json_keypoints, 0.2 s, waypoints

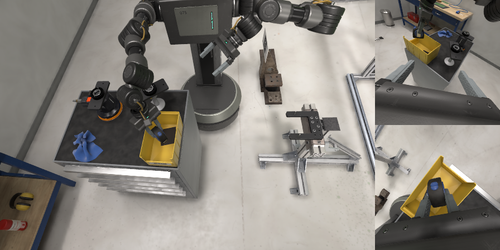R 743 -125 984, 18 23 -96, 78 -62 0, 32. L 464 86 1079, 43 -75 -50, -87 -50 0, 110. Camera 1118 170 1772, -45 -18 -87, -11 98 -15
{"right": {"points": [721.6, -152.2, 1098.5, 723.0, -108.9, 983.6, 763.6, -141.3, 983.6]}, "left": {"points": [412.5, 175.6, 1139.0, 407.7, 53.2, 1079.0, 520.5, 117.9, 1078.8]}}

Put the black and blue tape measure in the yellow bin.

{"right": {"points": [720.6, -153.6, 1099.5, 734.6, -119.8, 984.8, 750.3, -132.2, 984.8]}, "left": {"points": [411.6, 175.7, 1139.3, 407.0, 53.2, 1079.2, 519.7, 118.0, 1079.1]}}
